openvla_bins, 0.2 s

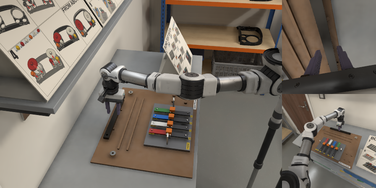R -131 83 1313, 2 80 60, -98 -10 17, 38. Base. Camera 915, -2 -80 -60

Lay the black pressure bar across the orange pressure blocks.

128 131 129 128 128 128 88 128 128 128
